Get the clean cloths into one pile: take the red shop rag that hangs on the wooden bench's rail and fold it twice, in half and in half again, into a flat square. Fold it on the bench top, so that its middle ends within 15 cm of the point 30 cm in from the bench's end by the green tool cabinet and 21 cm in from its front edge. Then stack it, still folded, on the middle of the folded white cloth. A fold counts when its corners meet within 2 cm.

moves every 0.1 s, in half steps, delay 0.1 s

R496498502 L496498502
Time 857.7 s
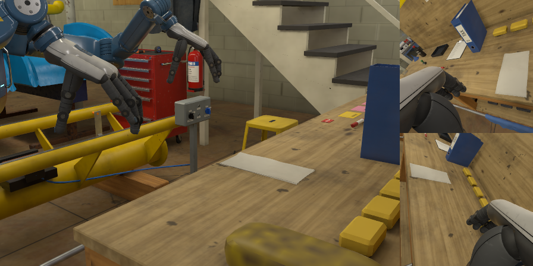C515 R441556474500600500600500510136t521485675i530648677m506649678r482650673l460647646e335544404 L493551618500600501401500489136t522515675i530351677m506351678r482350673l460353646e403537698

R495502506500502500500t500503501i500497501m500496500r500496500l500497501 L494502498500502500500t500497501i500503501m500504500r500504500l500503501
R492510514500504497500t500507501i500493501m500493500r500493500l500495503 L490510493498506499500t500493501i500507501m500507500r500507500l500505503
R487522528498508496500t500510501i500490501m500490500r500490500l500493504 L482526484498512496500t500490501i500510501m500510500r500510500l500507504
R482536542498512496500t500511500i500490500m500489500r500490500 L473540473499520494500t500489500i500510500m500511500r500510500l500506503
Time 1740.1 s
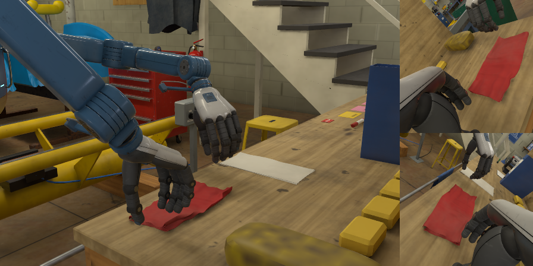C515 R472599457501600501562499578057t521528677i530605678m506605678r482606673l461609655e377461431 L507597548512599499464506593056t521472677i530395678m506395678r482394673l461391655e417534658

R505498511 L484498491498512496500
R512498518500498500500 L474500484499520494500
R518498523 L466498478499526494500
R522500528500496497500 L463498473499530494500
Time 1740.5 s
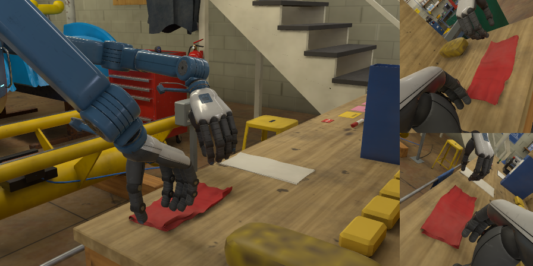C515 R474599460500600501562499579060t521526677i530607678m506607678r482608673l461610655e379462432 L504597545515599496475507597059t521474677i530393678m506393678r482392673l461389655e417535658

R522500528500496497500 L460500474499532492500
R519500528 L458500472497532493500
R521498530500498500500 L459498471499532494500e499512470
R522498528500496500500 L461498472499532494500e499508470
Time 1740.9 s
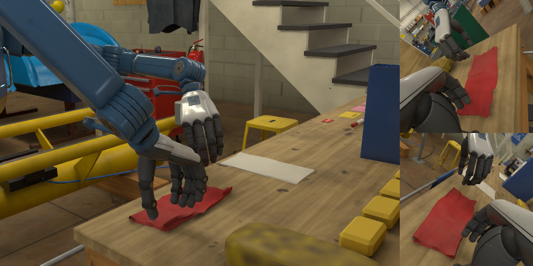C515 R479600466501600501560499580060t521526677i530607678m506607678r482608673l461611655e384463435 L496598538519598491500509600060t521474677i530393678m506393678r482392673l461389655e416540657

R522500528 L461500472499532494500
R521500530501498498500 L460502474499532494500
R522498531 L459500471499530494500
R524502532500498497500 L461502465499530494500
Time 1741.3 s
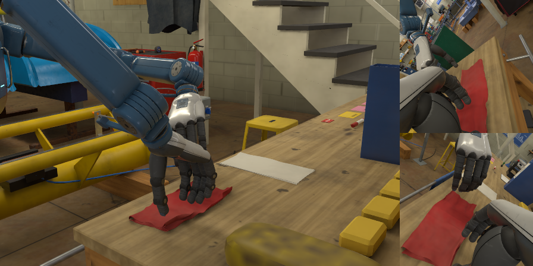C515 R484601472500600501558499581060t521526677i530607678m506607678r482608673l461611655e389464439 L488598531522597486525509597060t521474677i530393678m506393678r482392673l461389655e416542653

R526506536 L462508458499528494500
R527512541500498500500 L461516448499526494500e500504438
R531516547 L460520439499524494500e503488434
R531518547 L462518436499522494500e505474432
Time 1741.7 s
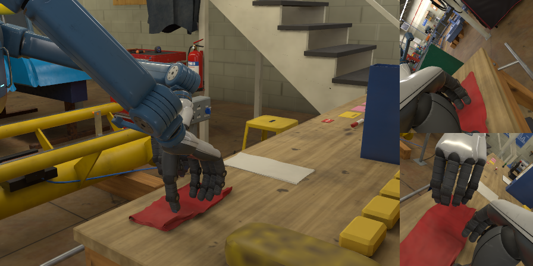C515 R491603480500600501557499582060t521526677i530607678m506607678r482608673l461611655e396466445 L480601520523595480545508589060t521474677i530393678m506393678r482392673l461389655e416544645

R527516544 L465518443501520496500e500482431
R520508537 L473512456500516497500e494500439
R512504524 L478508472498512499500
R505500514 L488502489
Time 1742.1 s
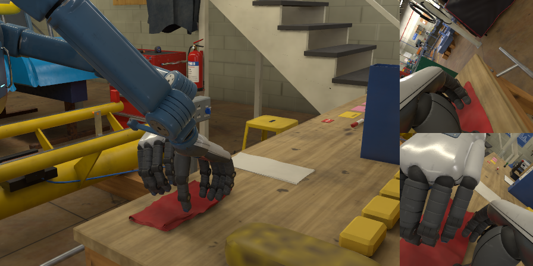C515 R497607489500600501557499582060t521526677i530607678m506607678r482608673l461611655e403470451 L475606508522595477557506582060t521474677i530393678m506393678r482392673l461389655e416540633

hold
hold
hold
hold
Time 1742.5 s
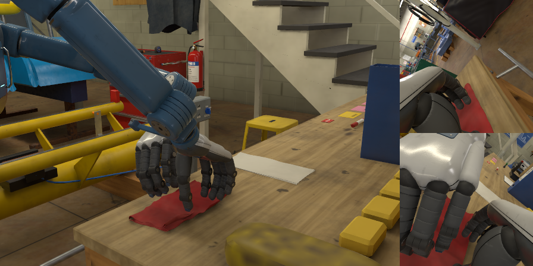C515 R497607490501600501557499582060t521526677i530607678m506607678r482608673l461611655e404470452 L474606507522595477558506581060t521474677i530393678m506393678r482392673l461389655e416541631

hold
L498498503
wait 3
R496500502 L502502501
R496506502 L505508496
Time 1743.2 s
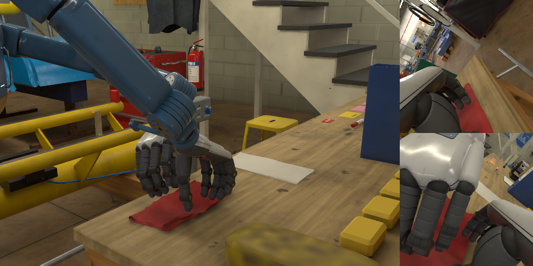C515 R497607490501600501557499582060t521526677i530607678m506607678r482608673l461611655e403470451 L474606507522595477558507581060t521474677i530393678m506393678r482392673l461389655e416541631

R496512502 L506512495
R495514504 L506514495
R495516504 L506516499
R496514502 L500516500
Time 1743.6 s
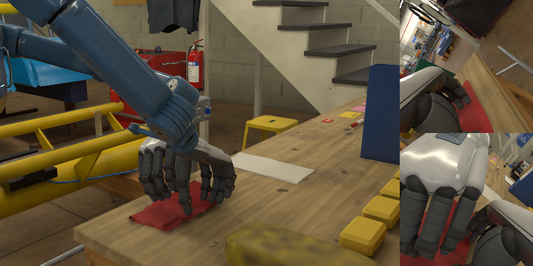C515 R497610490501600501557499582060t521526677i530607678m506607678r482608673l461611655e404472451 L476609506522595477558507581060t521474677i530393678m506393678r482392673l461389655e415543627

R497510500 L496512502
R498508503 L496506502
L498506503t501500500
R497508500 Lt502501500
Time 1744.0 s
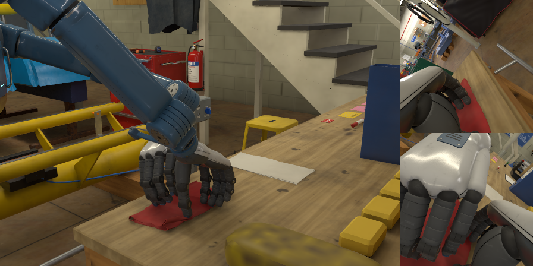C515 R497612490501600501557499582061t521525677i530607678m506607678r482608673l461611655e405474451 L476612506522595477558506581060t520474677i530393678m506393678r482392673l461389655e415544626

Lt503501500
hold
Rt500502500i500499500m500499500r500498500l500498500 L499504502t503499501i500503500m500502500r500502500l500502500
R497510500t500505500i500495500m500496500r500495500l500494500 L499506502t502496501i500506500m500505500r500505500l500505500
Rr500495500 Li500506500m500505500r500505500l500505500
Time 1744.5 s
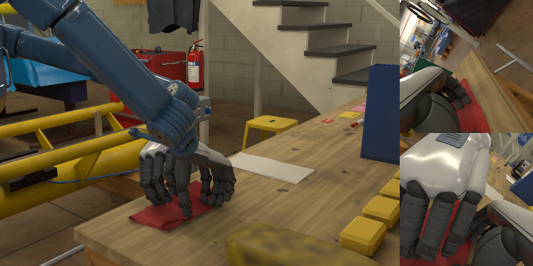C515 R497612490501600501557499582060t521525676i530607678m506607677r482608673l461610655e405474451 L476612506523595477558506581059t520474676i530394678m506393678r482393673l461390655e415544626

Ri500495500m500496500r500494500l500494500 L497508500t502495500i500506500m500505500r500505500l500505500
Rt500499500i500495500m500496500r500494500l500495500 Lt502494500i500507500m500505500r500505500l500505500
Rt500499500m500496500r500494500l500495500 Li500507500m500505500r500505500l500505500
Ri500495500m500496501r500494500l500495500 Lt502494500i500507500m500505500r500505500l500505500
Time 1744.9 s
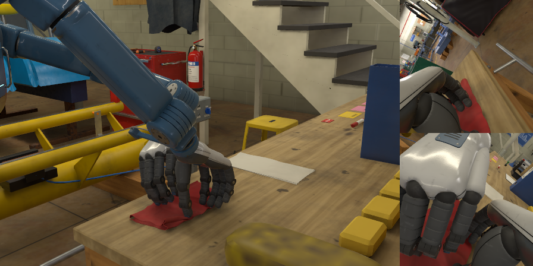C515 R497612490500600500557499582054t522526677i530601678m506602677r482601673l461603655e405474452 L476612506523595478558505581050t519472677i530402678m506400678r482399673l461396655e415544626

Ri500495500m500496501r500494500l500495500 Lt502493500i500507500m500505500r500505500l500505500
Ri500495500m500496500r500494500l500495500 L497508500t502492500i500507500m500505500r500505500l500505500
Ri500495500m500495500r500494500l500495500 Lt502492499i500507499m500505500r500505500l500505500
Ri500495500m500495500r500494500l500495500 Lt502491499i500508499m500505500r500505500l500505500
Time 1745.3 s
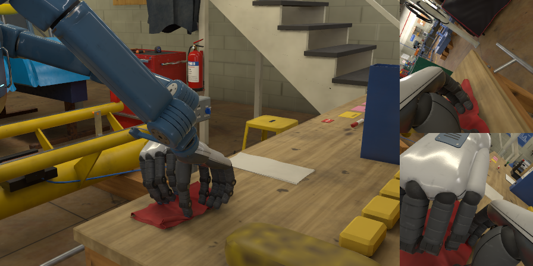C515 R497612491501600501557499582050t522525676i530596678m506597678r482593673l461596655e405474451 L476612506523595478558505581040t519469677i530410679m506406678r482406673l461403655e415544626

Ri500495500m500496500r500494500l500495500 Lt502492500i500507500m500505500r500505500l500505500
Ri500495500m500496500r500494500l500495500 Li500505500m500505500r500505500l500505500
Ri500495500m500496500r500494500l500495500 Lt502494500i500506500m500505500r500506500l500505500
Ri500495500m500496500r500494500l500495500 L500508503t502492500i500507500m500505500r500506500l500505500
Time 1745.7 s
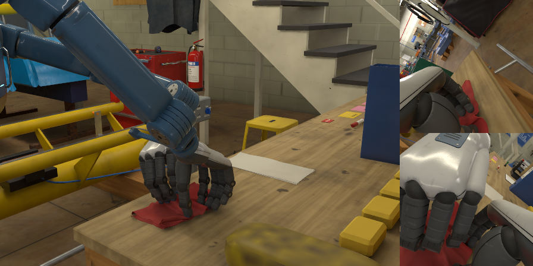C515 R497612490501600501557499582044t522526676i530590678m506591678r482585673l461590655e405474451 L476612506522595477558506581026t519461677i529417679m506412678r482412673l461409655e415544626

Ri500495500m500496500r500494500l500495500 L499508502t502492500i500507500m500505500r500506500l500505500
Ri500494500m500496500r500494500l500495500 Lt501493500i500508499m500505500r500506500l500505500
Ri500494500m500496500r500494500l500495500 Lt501493500i500509499m500505500r500506500l501505500
Ri500494500m500496500r500494500l501495500 Lt501493500m500505500r500506500l501505500
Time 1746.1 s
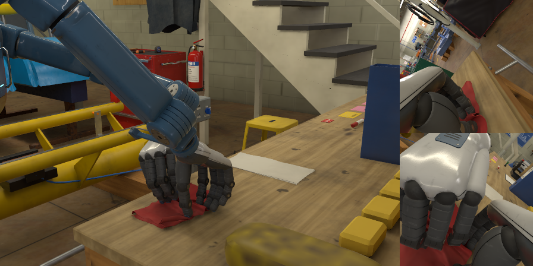C515 R497612490501600501557499582039t522526676i530584678m506586678r482578673l460584655e405474451 L476612505522595476558507581011t521453677i529422679m506419678r482420673l460415655e415545625

Ri500494499m500496500r500494499l501495500 Lt500493500m500506500r500506500l500505500
R494512498i500494499m500496500l500495500 Lt500493499i500502499m500506499r500506500l500505500
Ri500494500m500496500l500495500 L501508506501500498500t500492499m500506499r500505500l500505500
Rm500496500l500496500 Lt501491499m500506499l500505500
